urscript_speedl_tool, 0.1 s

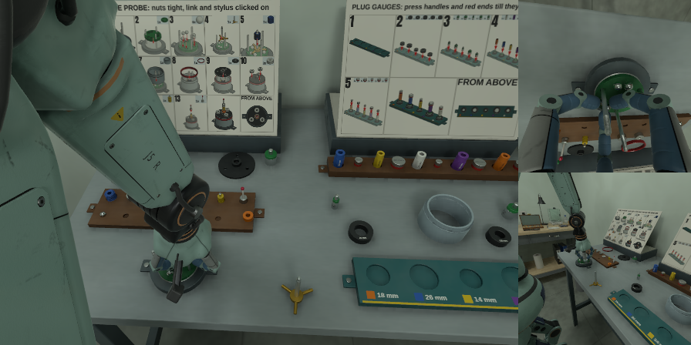R -143 554 316, -10 97 20, -87 -19 46, 16, tips 0 -16 132, 14 8 132, -14 8 132. Base. Camera 1467, -2 72 69, 100 2 0

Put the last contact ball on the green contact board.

speedl(in_tool([-0.022, 0.044, -0.167, 0.00, 0.00, 0.00]), a=5)
rq_move(215)
set_thumb([0.000, 0.000, 0.000])
set_index([0.000, 0.000, 0.000])
set_middle([0.000, 0.000, 0.000])
set_base([0.000, 0.000, 0.00])
